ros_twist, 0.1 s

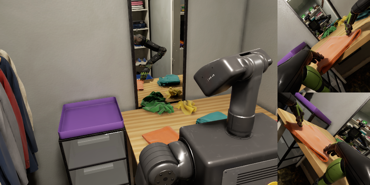R 475 -138 805, 36 26 -89, 73 52 45, 95, tips 15 -8 124, 21 102 125, 4 102 125, -13 102 122, -28 101 104. L 425 42 806, 47 -3 -88, -88 6 -47, 95, tips 15 8 124, 21 -102 125, 4 -102 125, -12 -102 121, -27 -100 105. Base. Camera -396 346 1580, 90 -17 -40, -22 -97 -6

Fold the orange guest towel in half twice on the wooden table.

right_twist: {linear: {x: -0.007, y: -0.003, z: -0.037}, angular: {x: 0.00, y: 0.00, z: 0.00}}
right_gripper: {position: 0.095}
right_thumb: {thumb_x: 0.000, thumb_y: 0.000, thumb_z: 0.000}
right_index: {index_x: 0.000, index_y: 0.000, index_z: 0.000}
right_middle: {middle_x: 0.000, middle_y: 0.000, middle_z: 0.000}
right_ring: {ring_x: 0.000, ring_y: 0.000, ring_z: 0.000}
right_little: {little_x: 0.000, little_y: 0.000, little_z: 0.000}
left_twist: {linear: {x: 0.002, y: 0.003, z: -0.029}, angular: {x: 0.00, y: 0.00, z: 0.00}}
left_gripper: {position: 0.095}
left_thumb: {thumb_x: 0.000, thumb_y: 0.000, thumb_z: 0.000}
left_index: {index_x: 0.000, index_y: 0.000, index_z: 0.000}
left_middle: {middle_x: 0.000, middle_y: 0.000, middle_z: 0.000}
left_ring: {ring_x: 0.000, ring_y: 0.000, ring_z: 0.000}
left_little: {little_x: 0.000, little_y: 0.000, little_z: 0.000}
cmd_vel: {linear: {x: 0.000, y: 0.000}, angular: {z: 0.00}}
